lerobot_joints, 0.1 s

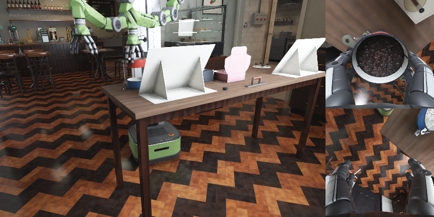R joints 46 2 65 48 116 153 22, 409 -535 1052, 0 0 -100, 67 74 0, 126, tips 18 -74 147, 18 74 147, -18 74 147, -18 -74 147. L joints -49 40 25 33 139 121 -35, 464 -244 993, 0 1 -100, 73 -68 -1, 113, tips 19 65 148, 18 -64 148, -18 -62 148, -18 64 149. Torso joints 823. Base. Camera 1781 -541 1160, -88 32 -34, 34 94 -2
{"right_j1.pos": 45.8, "right_j2.pos": 2.0, "right_j3.pos": 65.0, "right_j4.pos": 48.1, "right_j5.pos": 115.5, "right_j6.pos": 153.3, "right_j7.pos": 22.0, "right_grip.pos": 100, "right_thumb_x.pos": 18.4, "right_thumb_y.pos": -73.8, "right_thumb_z.pos": 146.7, "right_index_x.pos": 18.4, "right_index_y.pos": 73.7, "right_index_z.pos": 146.7, "right_middle_x.pos": -18.4, "right_middle_y.pos": 73.7, "right_middle_z.pos": 146.7, "right_ring_x.pos": -18.4, "right_ring_y.pos": -73.7, "right_ring_z.pos": 146.7, "left_j1.pos": -49.1, "left_j2.pos": 40.2, "left_j3.pos": 24.6, "left_j4.pos": 32.7, "left_j5.pos": 138.5, "left_j6.pos": 120.8, "left_j7.pos": -35.1, "left_grip.pos": 90, "left_thumb_x.pos": 18.7, "left_thumb_y.pos": 65.5, "left_thumb_z.pos": 147.7, "left_index_x.pos": 18.4, "left_index_y.pos": -63.7, "left_index_z.pos": 147.5, "left_middle_x.pos": -18.4, "left_middle_y.pos": -61.8, "left_middle_z.pos": 148.1, "left_ring_x.pos": -18.4, "left_ring_y.pos": 64.1, "left_ring_z.pos": 149.3, "t1.pos": 823.0, "forward.pos": 0.0, "left.pos": 0.0, "turn_left.pos": 0.0}

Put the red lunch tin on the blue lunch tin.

{"right_j1.pos": 45.8, "right_j2.pos": 2.0, "right_j3.pos": 65.1, "right_j4.pos": 48.1, "right_j5.pos": 115.5, "right_j6.pos": 153.3, "right_j7.pos": 22.0, "right_grip.pos": 100, "right_thumb_x.pos": 18.4, "right_thumb_y.pos": -73.8, "right_thumb_z.pos": 146.7, "right_index_x.pos": 18.4, "right_index_y.pos": 73.6, "right_index_z.pos": 146.7, "right_middle_x.pos": -18.4, "right_middle_y.pos": 73.6, "right_middle_z.pos": 146.7, "right_ring_x.pos": -18.4, "right_ring_y.pos": -73.6, "right_ring_z.pos": 146.7, "left_j1.pos": -49.0, "left_j2.pos": 40.3, "left_j3.pos": 23.5, "left_j4.pos": 32.9, "left_j5.pos": 139.3, "left_j6.pos": 119.5, "left_j7.pos": -34.4, "left_grip.pos": 78, "left_thumb_x.pos": 17.1, "left_thumb_y.pos": 32.4, "left_thumb_z.pos": 149.7, "left_index_x.pos": 20.4, "left_index_y.pos": -11.7, "left_index_z.pos": 144.5, "left_middle_x.pos": -16.4, "left_middle_y.pos": -12.8, "left_middle_z.pos": 145.6, "left_ring_x.pos": -16.4, "left_ring_y.pos": 22.1, "left_ring_z.pos": 150.3, "t1.pos": 823.1, "forward.pos": 0.0, "left.pos": 0.1, "turn_left.pos": 0.0}
